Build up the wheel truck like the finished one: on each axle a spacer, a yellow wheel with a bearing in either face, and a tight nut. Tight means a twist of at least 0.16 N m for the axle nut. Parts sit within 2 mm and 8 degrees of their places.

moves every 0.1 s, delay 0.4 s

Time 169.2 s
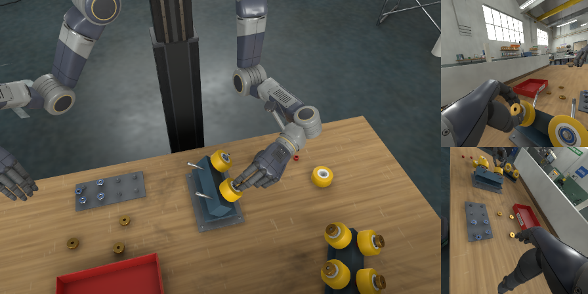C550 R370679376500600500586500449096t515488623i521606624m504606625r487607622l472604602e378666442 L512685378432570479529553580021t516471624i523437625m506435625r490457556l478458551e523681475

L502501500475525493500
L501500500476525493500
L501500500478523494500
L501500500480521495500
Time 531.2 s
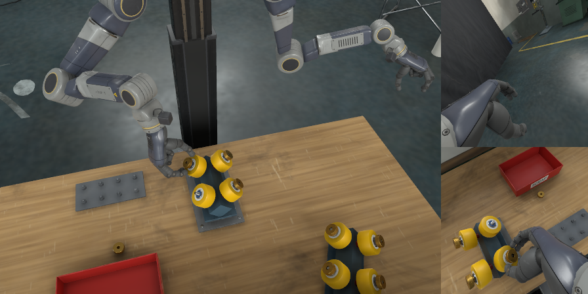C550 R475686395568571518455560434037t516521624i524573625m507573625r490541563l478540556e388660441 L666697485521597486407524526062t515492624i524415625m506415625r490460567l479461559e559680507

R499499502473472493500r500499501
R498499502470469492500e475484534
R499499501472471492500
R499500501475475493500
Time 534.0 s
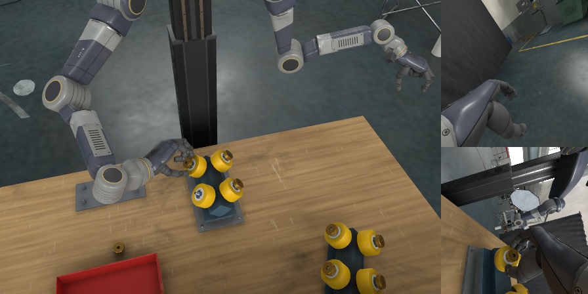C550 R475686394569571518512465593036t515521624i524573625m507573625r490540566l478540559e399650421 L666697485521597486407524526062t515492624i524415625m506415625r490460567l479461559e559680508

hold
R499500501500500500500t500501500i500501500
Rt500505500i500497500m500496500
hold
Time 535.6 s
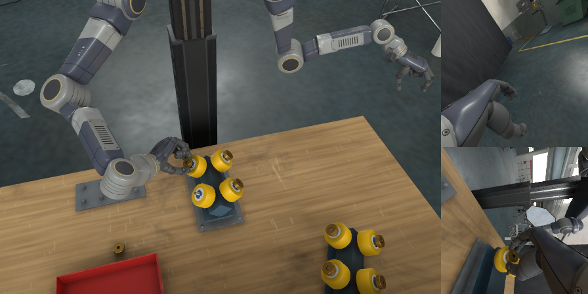C550 R475686394569570518493482598025t515526625i524565626m507568625r490540566l478540559e400647418 L666697485521597486407524526062t515492624i524415625m506415625r490460567l479461559e559680507

R499500502512513503500t501511497i499493498m499494498r500500497l500500498
R499499502519520505500l500500498e493510512
R499499501523524506500t502512497r500500497l501501498
R499499501525526506500r500500497l501501498
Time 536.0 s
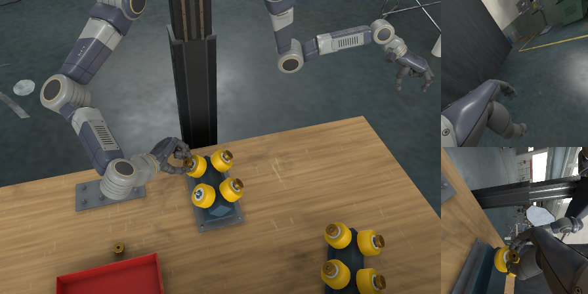C550 R475686394569570518496479598022t515529624i524565625m507567625r490540563l479540557e400648418 L666697485521597486407524526062t515492624i524415625m506415625r490460567l479461559e559680507

R499499501525526506500e489515524
R499499501524526506500r500501497l500500498
R499499501524526506500
R499499501525526506500e488513531
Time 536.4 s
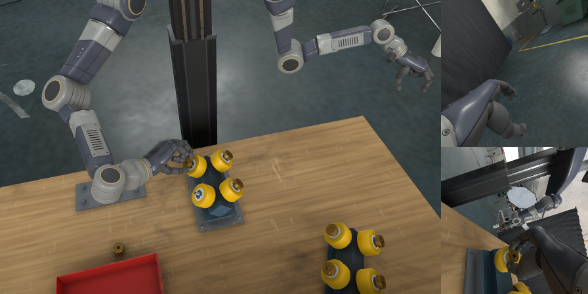C550 R475686394568571518526453584022t514529624i524565625m506566625r490540560l479540555e397652423 L666697485521597486407524526062t515492624i524415625m506415625r490460567l479461559e559680508

R499500500525526506500t501513496i499493498m500494498r499501499l500501499
R499500500525526506500t501514496
R499500501525526507500t502516496i499491498m500493498r499501499e491509535
R500500501525526507500r500502499l500501499
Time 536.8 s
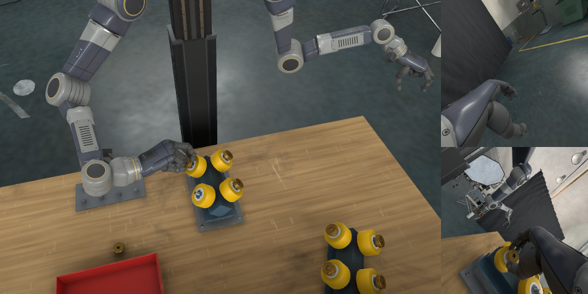C550 R475686394569571517562431538022t515529624i524565625m506566625r490541557l479540552e391660439 L666697485521597486407524526062t515492624i524415625m506415625r490460567l479461559e559680508

R500500501525526506500e490501533
R500500501525526506500
R500500501525526507500
R500500501524525507500e478481513
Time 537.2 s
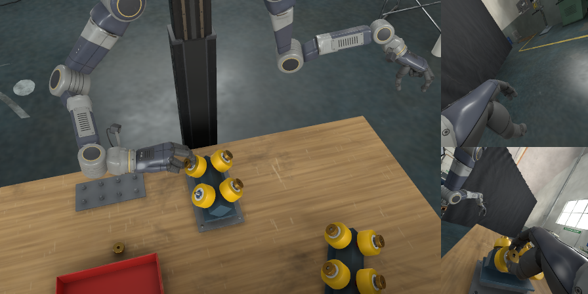C550 R475686395568571517573432490021t515529624i525565625m506566625r490542556l478541552e388664451 L666697485521597486407524526062t515492624i524415625m506415625r490460567l479461559e559680507

R500500501524525506500
R499501501521522505500
R500501501515516504500
R500501500512512503500e482464476
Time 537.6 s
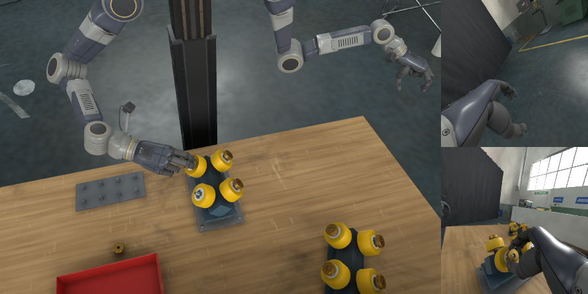C550 R475686395568571517564453439021t515530624i525564626m506566625r490543556l478542551e382662464 L666697485521597486407524526062t515492624i524415625m506415625r490460567l479461559e559679507

R500501500511511503500
R500500501511510503500e490467475
R501500502512511503500e501500497
R501500502514514504500e510530516
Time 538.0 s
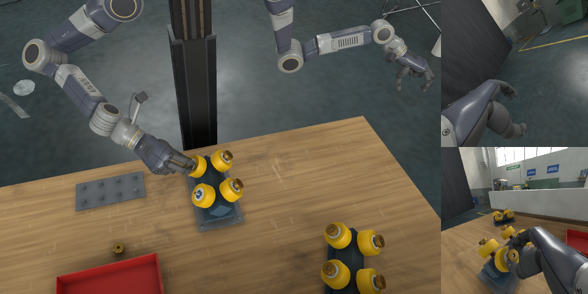C550 R475686395568571517543480412021t515530624i525565626m506567625r490543556l478542551e370645458 L666697485521597486407524526062t515492624i524415625m506415625r490460567l479461559e559680507

R500500501515516504500
R500500501517518505500i497491497m500491497
R500500500522522506500
R499501500525525507500e526530487
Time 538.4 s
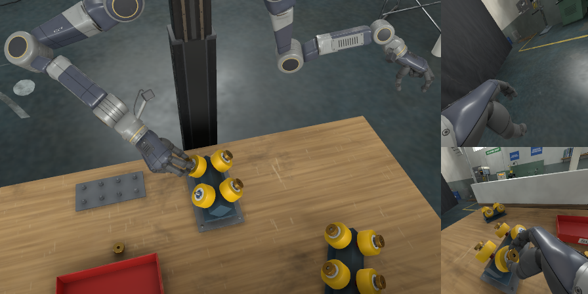C550 R475686395568571518529496404020t514530624i525564626m506567625r490543556l478542551e368638454 L666697485521597486407524526062t515492624i524415625m506415625r490460567l479461559e559680507

R499501501526526507500
R499501501525525507500
R499501501522523506500
R499501502517518505500
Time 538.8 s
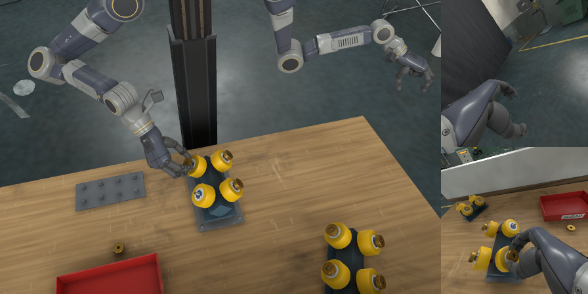C550 R475685395568571517494530405021t515530624i524565625m506566625r490543556l478542551e378656456 L666697485521597486407524526062t515492624i524415625m506415625r490460567l479461559e559680507

R499501502512512503500
R498501502508507502500t500516495m500493497
Re501497494
hold
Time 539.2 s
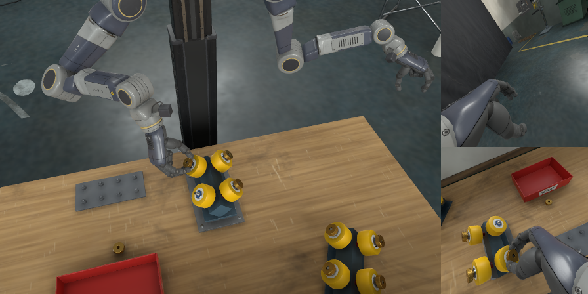C550 R476686395568571517463554425021t515529624i524565625m506566625r490543556l478542551e386660446 L666697485521597486407524526062t515492624i524415625m506415625r490460567l479461559e559680507

R499500502
hold
hold
Rt500509498i499495499m500496499
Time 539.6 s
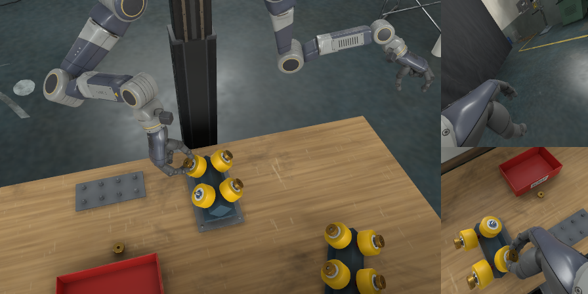C550 R476686395568571517454560434021t515529624i524565625m506566625r490543556l478542551e389660441 L666697485521597486407524526062t515492624i524415625m506415625r490460567l479461559e559680507

Rt500501500i500499500m500499500
Rt500499500i500501500m500501500
Rt500497500i500503500m500503500
Rt500497500i500504500m500504500
Rt500493500i500507500m500507500r500499502l500499501
Ri500505500m500504500r500498504l500498503
Rr500499503l501498506
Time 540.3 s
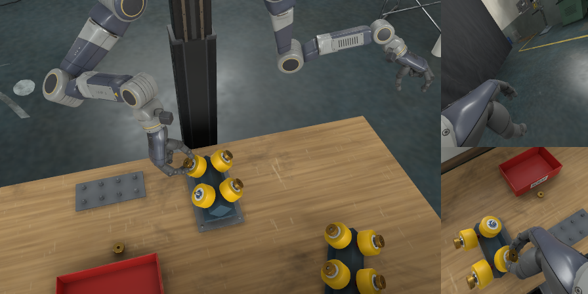C550 R475686395568571518454560434025t516527625i524567626m506567625r490543556l478542551e389659441 L666697485521597486407524526062t515492624i524415625m506415625r490460567l479461559e559680507

R499500501t499499500r500499506l500499504
hold
R499499501498498499500r500500504l500500502
R500499501495495498500r500500502
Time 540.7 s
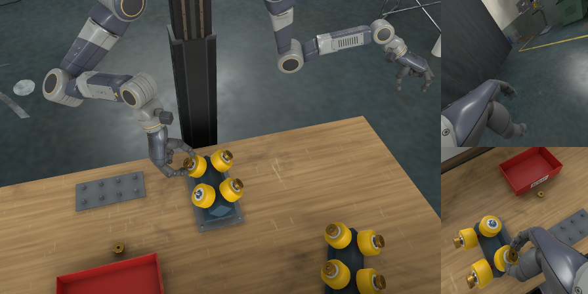C550 R475686395568571518455560434036t516521625i524573626m506573625r490541558l478541553e389659441 L666697485521597486407524526062t515492624i524415625m506415625r490460567l479461559e559680507

R499500501489489497500r500500502
R498500501482482496500l500500502e485499527
R499499501477476494500
R499499501472471492500r500499501e476490537
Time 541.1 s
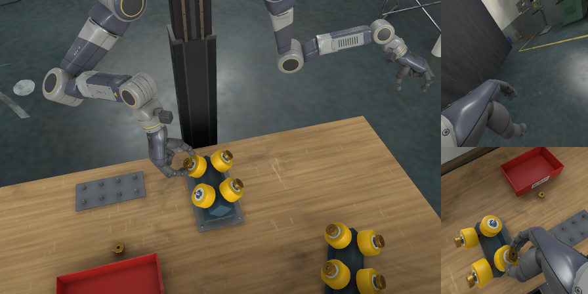C550 R475686395568571518458558430037t515521625i524573626m506573625r490541564l478540557e388660443 L666697485521597486407524526062t515492624i524415625m506415625r490460567l479461559e559680507

R499500501471469492500l501499501
R498500501474473493500
R499500501476476493500e476465499
R499500501480480494500e477455483
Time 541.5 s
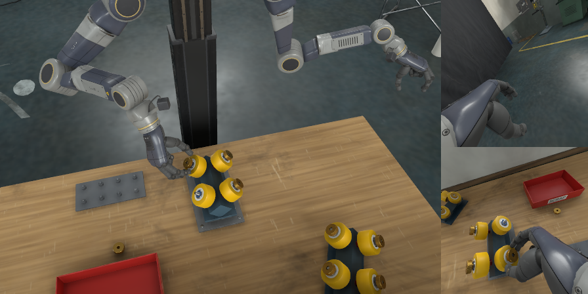C550 R476686395568571518492531405037t515521625i524573626m506573625r490541565l478540559e380658456 L666697485521597486407524526062t515492624i524415625m506415625r490460567l479461559e559680507

R498500499484485495500
R497501499487488496500e499498501
R498500500488488497500e511531522
R500498501487487497500
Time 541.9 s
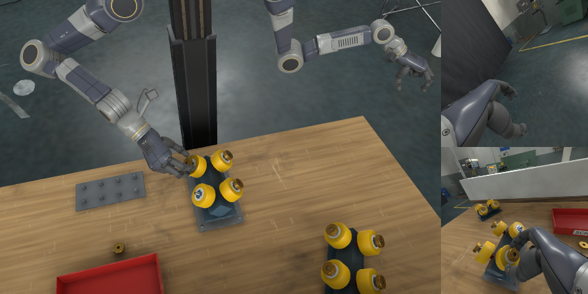C550 R475686396568571518531495405037t515521625i524573626m506573625r490540566l479539560e369643456 L666697485521597486407524526062t515492624i524415625m506415625r490460567l479461559e559680507

R500499502485485497500
R500500501481480495500
R500500500476475494500
R500500500472471493500
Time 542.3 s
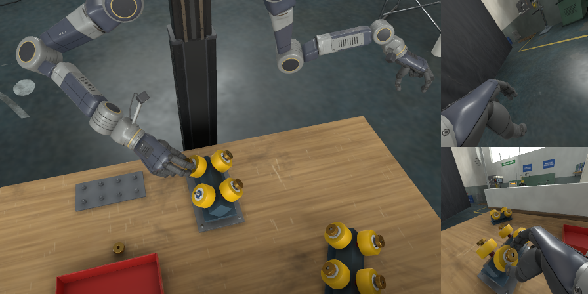C550 R475686395568571517547476415037t515521625i524573626m506573625r490540566l479539560e372650462 L666697485521597486407524526062t515492624i524415625m506415625r490460567l479461559e559680507

R499501501469468492500
R499501501468467492500
R500501501468466492500
R500500501468466492500e510488452
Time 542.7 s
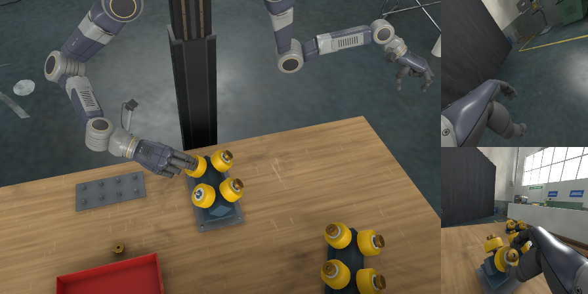C550 R475686395568571517568446450037t515521625i524573626m506573625r490540566l479539560e384664463 L666697485521597486407524526062t515492624i524415625m506415625r490460567l479461559e559680507

R500499501468467492500
R499499501468467492500e511480454
R499500501468467492500e511475456
R499500500468467491500
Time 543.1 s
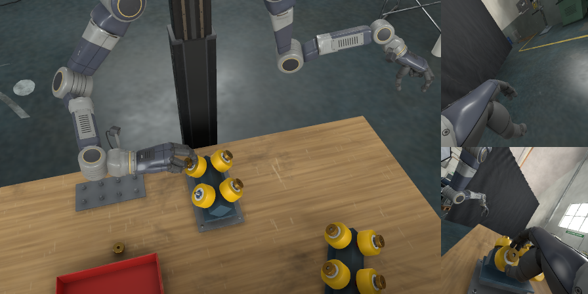C550 R475687394568571517570430510037t515521625i524573626m506573625r490540566l479539560e390665450 L666697485521597486407524526062t515492624i524415625m506415625r490460567l479461559e559680507

R500500500468467491500
R500500500470469493500e512480473
R500499500474473494500
R499499501481480495500
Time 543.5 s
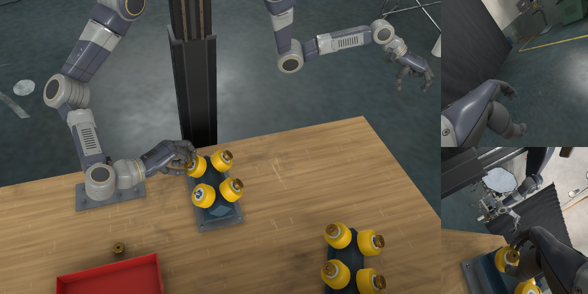C550 R475686394569570518534447578037t515521625i524573626m506573625r490540566l479539560e396654427 L666697485521597486407524526062t515492624i524415625m506415625r490460567l479461559e559680507

R499499501487487497500
R499499501493493498500
hold
hold
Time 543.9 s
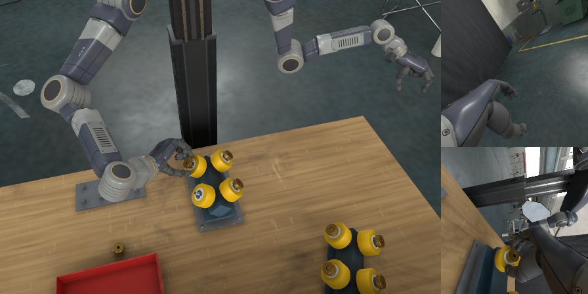C550 R475686394569570518493481598037t515521625i524573626m506573625r490540566l479539560e400647418 L666697485521597486407524526062t515492624i524415625m506415625r490460567l479461559e559680508

Rt500503500i500497500m500499500
Rt500506500i500493500m500495500
hold
Rt500506500i500493500m500495500
Rt500505500i500493500m500495500
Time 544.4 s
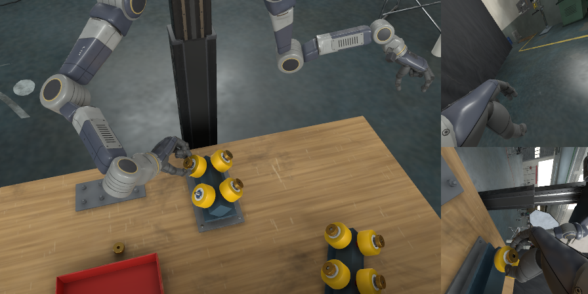C550 R475686394569570518487488598037t515521625i524573626m506573625r490540566l479539560e400647417 L666697485521597486407524526062t515492624i524415625m506415625r490460567l479461559e559680508

Rt500502500i500493500m500495500
Rt500503499i499497499m500499500
Rt501510497i499495498m500497498r500501499l500500499
Rt502517495i498493497m500495497r500500497l500500497
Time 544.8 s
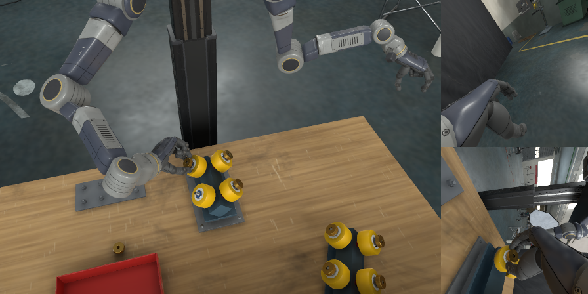C550 R475686394569570518487487598025t515527625i524566626m506568625r490540566l479539560e400647417 L666697485521597486407524526062t515492624i524415625m506415625r490460567l479461559e559680508

Rt502519495i498490497m500493497l501500497
Rm500492497r500500497
R499499501502502501500i498489497r500500497l501501497
R500499501505505502500r500500497
R500499501504505501500t502517495r500500497
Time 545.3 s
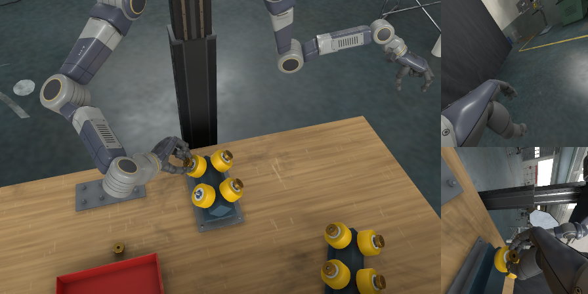C550 R475686394569570518487487598021t515529624i524564626m506566625r490540564l479539558e400647417 L666697485521597486407524526062t515492624i524415625m506415625r490460567l479461559e559680507

Rr500500497l500500498
hold
Rr500501497l500500498
R500499501501501500500
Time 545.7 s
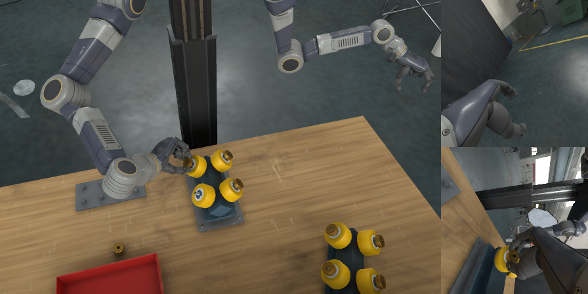C550 R475686394568571518491484598021t515529624i524564626m506566625r490540561l479540555e400647417 L666697485521597486407524526062t515492624i524415625m506415625r490460567l479461559e559680508

R499499501506506501500e498500502
R499499502513514503500r499501499l500501499
R499499502520521505500
R498499502524524506500
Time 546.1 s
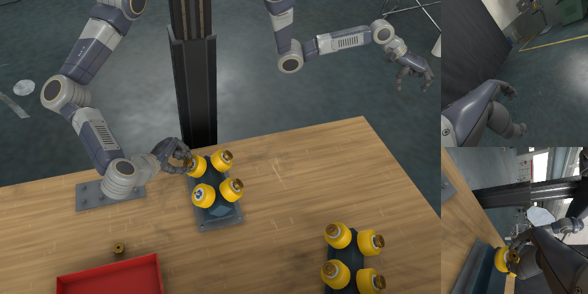C550 R475686394569571518493482598021t515529624i524564626m506566625r491541557l479540552e400648418 L666697485521597486407524526062t515492624i524415625m506415625r490460567l479461559e559680507

R498500501524525506500r500502499l500501499e489514520
R499500501524526506500
R499500501525526507500
R499500501525526506500e488514530
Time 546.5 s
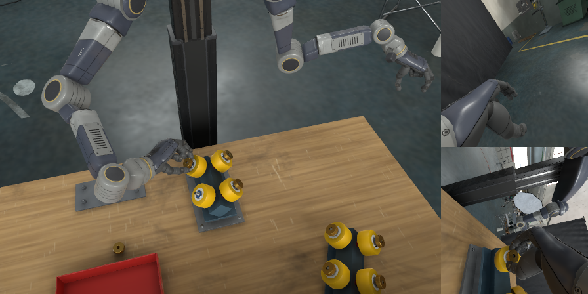C550 R475686394569570518522456587021t515529624i524564626m506566625r490541557l478541551e398652424 L666697485521597486407524526062t515492624i524415625m506415625r490460567l479461559e559680507

R499500501525526506500
R499500501525526507500
R499500501525526507500e490510536
R499500501525526506500
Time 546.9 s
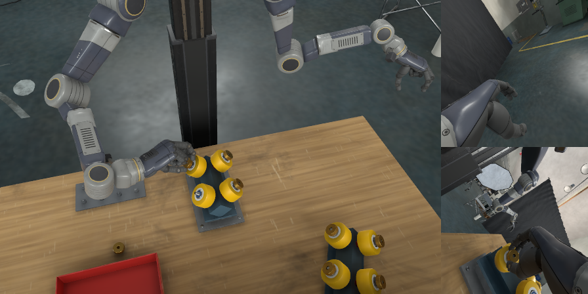C550 R475686394569571517556433549021t514529624i524564626m506566625r490543556l478542551e392659435 L666697485521597486407524526062t515492624i524415625m506415625r490460567l479461559e559680508

R499500501525526506500e490505535
R499500501524526507500
R498500501524526507500
R498500501525526507500e482488522
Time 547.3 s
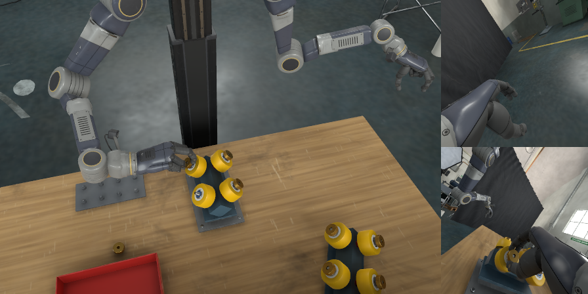C550 R475686395569571518572431496021t514529624i524564626m506566625r490543556l478542551e388664451 L666697485521597486407524526062t515492624i524415625m506415625r490460567l479461559e559679507

R498500501525525507500
R498500501524525506500e472468499
R498500501520521505500
R498501501514514504500
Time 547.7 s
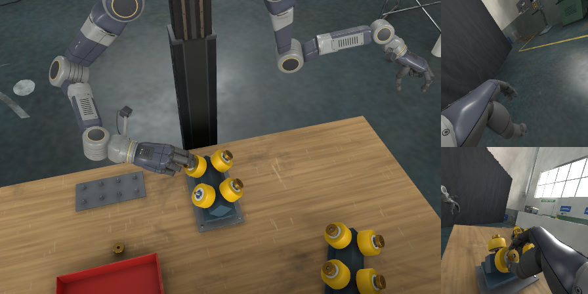C550 R475686395568571517566450444021t514529624i524564626m506566625r490543556l478542551e382662464 L666697485521597486407524526062t515492624i524415625m506415625r490460567l479461559e559680507

R498501501510510504500
R498501501509510504500
R498501501509509503500e489462473
R498501501510509503500e496479484
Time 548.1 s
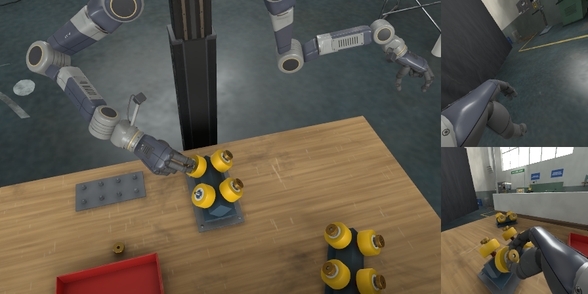C550 R475686395569570517548474416021t514529624i524564626m506566625r490543556l478542551e373651462 L666697485521597486407524526062t515492624i524415625m506415625r490460567l479461559e559680507

R499501502511510503500
R498501501512512504500
R498501501513514505500
R499501501516516506500
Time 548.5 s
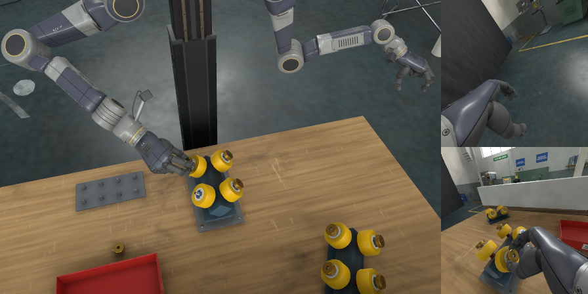C550 R475686395569570517533491406021t515529624i524564626m506566625r490543556l478542551e367635451 L666697485521597486407524526062t515492624i524415625m506415625r490460567l479461559e559680507

R499501501521521506500t504516495
R498501501524525507500e520523484
R498501501526526508500
R498501501525524507500
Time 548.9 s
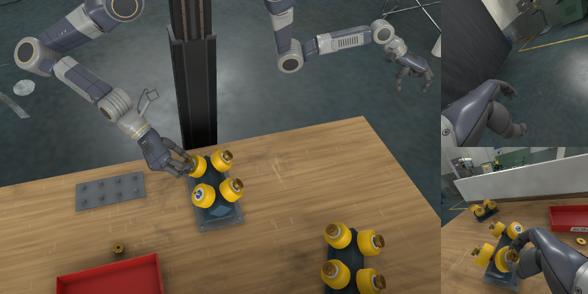C550 R476686395569571517512512402020t514530624i524564626m506567625r490543556l478542551e372648457 L666697485521597486407524526062t515492624i524415625m506415625r490460567l479461559e559679507

R499501501522522506500
R499501501517518505500t500517495
R499500501512512504500
R499500501507506502500
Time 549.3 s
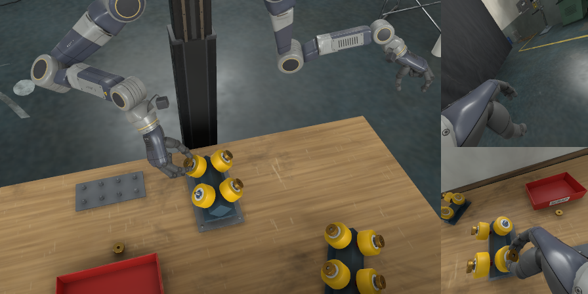C550 R476686395569571518474547415020t517529624i524564626m506566625r490543556l478542551e381656448 L666697485521597486407524526062t515492624i524415625m506415625r490460567l479461559e559680508

R498500501503502501500
R498500502
R499500502500500500500
Re498497499
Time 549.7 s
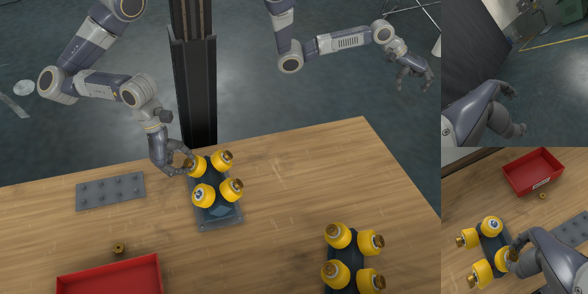C550 R476686395568571518455559433020t516529624i524564626m506566625r490543556l478542551e386657440 L666697485521597486407524526062t515492624i524415625m506415625r490460567l479461559e559680508

hold
hold
Rt500509497i499494498m500496499
Rt500501500i500499500m500499500
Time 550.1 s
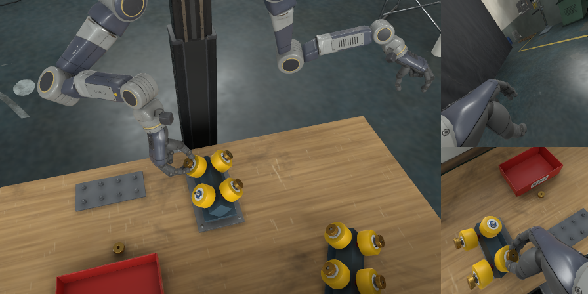C550 R476686395568571517455560434020t516529624i524564626m506566625r490543556l478542551e386656439 L666697485521597486407524526062t515492624i524415625m506415625r490460567l479461559e559680508

Rt500499500i500501500m500501500
Rt500498500i500503500m500503500
Rt500497500i499504500m500504500
R499500501t499493500i499509499m500507500r500499502l500499501
Rm500505500r500498504l500498504
Rt499496500i500504499m500502500r500499503l501498506
Rr500499506l500500504
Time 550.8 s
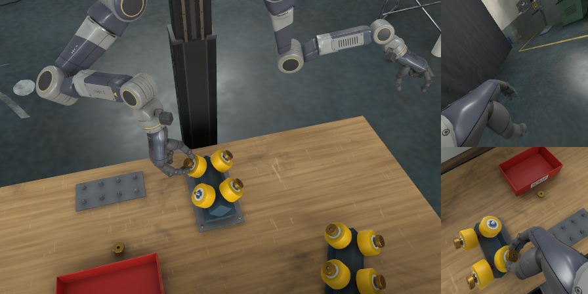C550 R475686395568571518455560434026t517526625i524567626m506568625r490543556l478542551e386656439 L666697485521597486407524526062t515492624i524415625m506415625r490460567l479461559e559680507

Ri500499500l500500502
R499499501498498499500l500500502
R499499501495495499500m500501500r500500502
R499500501489489498500r500500502
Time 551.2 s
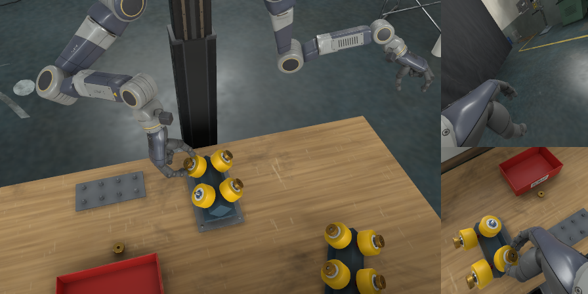C550 R475686395568571518455560434038t516521625i524574625m507573625r490541559l478540555e386656439 L666697485521597486407524526062t515492624i524415625m506415625r490460567l479461559e559680507

R499500501482482495500r500500502l500500502
R499499501477476493500e480496534
R499499502472470492500r500499501
R499500502471470493500l501499501e476480527
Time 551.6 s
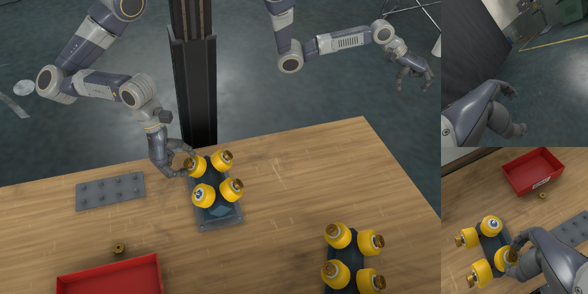C550 R475686395568571518458558430037t515520625i524573625m506573625r490541564l478540557e385656441 L666697485521597486407524526062t515492624i524415625m506415625r490460567l479461559e559680507

R498500501474474493500
R499500501477476493500
R499500500480480494500e482460484
R498500499485486496500e490473487
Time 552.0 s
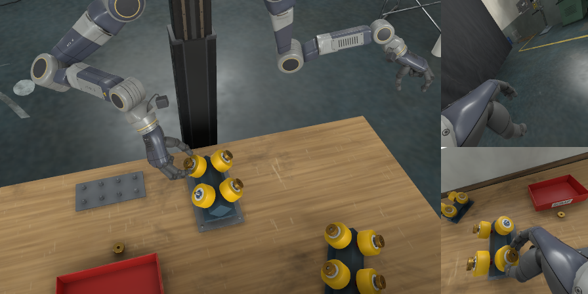C550 R475686395568571518499526403038t515520625i524573625m506573625r490540566l478540559e375652456 L666697485521597486407524526062t515492624i524415625m506415625r490460567l479461559e559680507

R497500499488489497500e499500503
R498500501489489498500
R500499501489489497500
R500499501489489497500
